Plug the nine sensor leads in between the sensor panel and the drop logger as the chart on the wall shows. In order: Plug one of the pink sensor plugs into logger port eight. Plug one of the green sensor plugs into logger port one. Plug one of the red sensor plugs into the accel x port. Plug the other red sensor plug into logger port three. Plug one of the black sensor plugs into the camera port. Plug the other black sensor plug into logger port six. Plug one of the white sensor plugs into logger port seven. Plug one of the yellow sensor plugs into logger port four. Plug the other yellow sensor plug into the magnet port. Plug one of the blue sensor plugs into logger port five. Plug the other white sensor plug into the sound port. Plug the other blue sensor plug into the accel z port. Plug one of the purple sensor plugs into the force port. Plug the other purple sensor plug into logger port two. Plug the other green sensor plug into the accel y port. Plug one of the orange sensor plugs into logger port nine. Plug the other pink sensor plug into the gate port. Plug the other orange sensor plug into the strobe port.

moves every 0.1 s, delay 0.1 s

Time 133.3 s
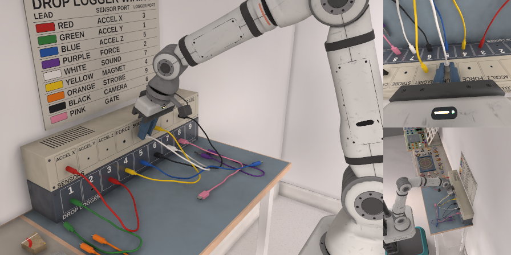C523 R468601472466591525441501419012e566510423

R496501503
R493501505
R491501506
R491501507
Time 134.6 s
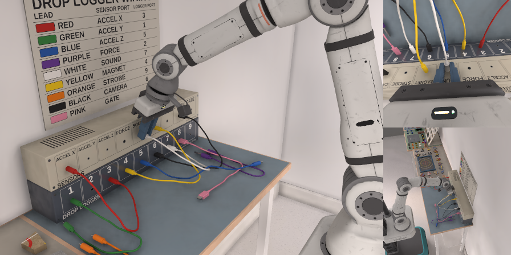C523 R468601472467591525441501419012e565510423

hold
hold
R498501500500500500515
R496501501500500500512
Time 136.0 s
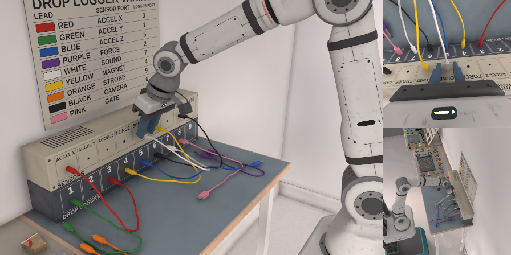C523 R471596469467590527438501422027e573508419

R537455477499511499500
R538459480499513499500
R536475489498516498500
R534492498496520496500
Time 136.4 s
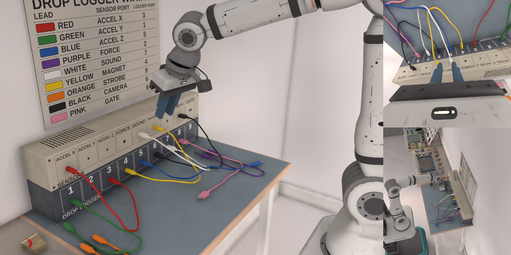C523 R484581461471591530428500431022e586506413

R535511508493527495500
R538523514492532495500
R541530517490535496500
R541531518490537497500
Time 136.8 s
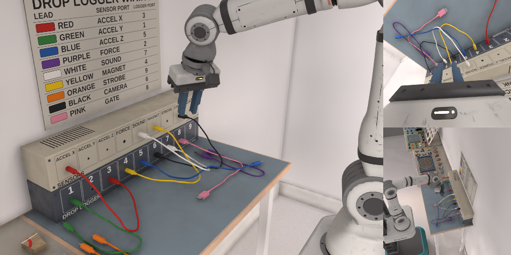C523 R499583463487594530408500461022e591506412

R542531519493538498500
R542531520498538499500
R543530521504538499500
R543530521508538497500
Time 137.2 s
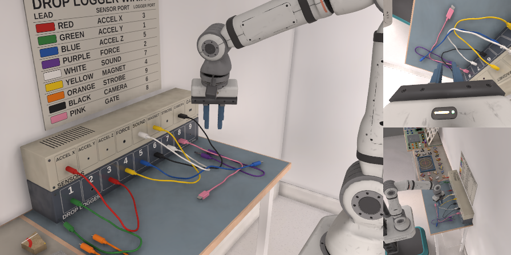C523 R516595470503597523401500513022e590506413

R542529521510537495500
R542529520510536494500
R542530520508533494500
R539530518506529494500
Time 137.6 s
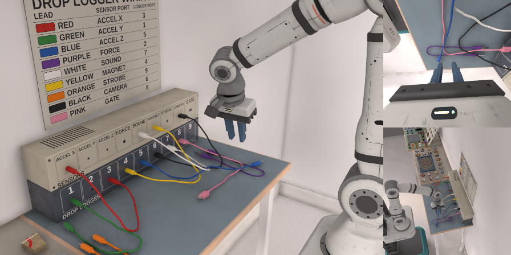C523 R536609479525593527425501566022e585506418

R530526514504520496500
R521519509502511498500
R511510505
R504504502500501500500
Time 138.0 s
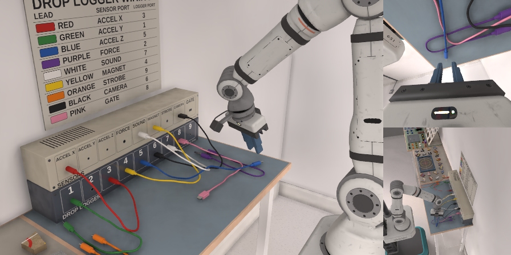C523 R547619484535591523444500583022e580507423

hold
hold
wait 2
R499500500
hold
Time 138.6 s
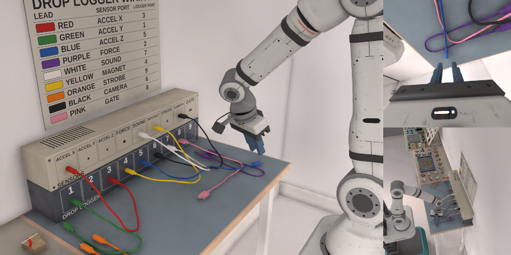C523 R548619485536591523444500583022e580507423

R499500500
hold
hold
R500507500
R500515500
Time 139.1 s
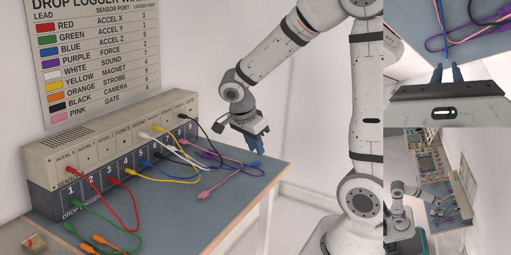C523 R547620485535591523444500583022e580507423

R499520500500501500500
R499519500
R500516499
R501513499
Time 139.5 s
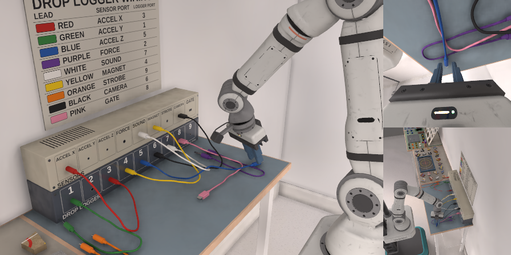C523 R547628485536590523445501584022e575509427

R500508500
R500503500
hold
R500500500500500500477
hold
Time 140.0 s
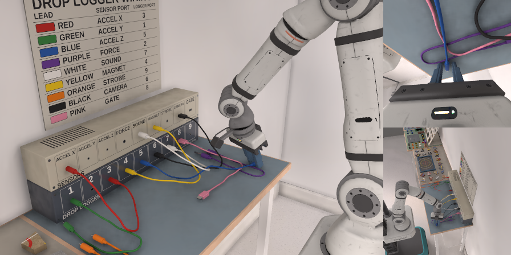C523 R547630485536591523445500584023e574509428

hold
hold
hold
hold
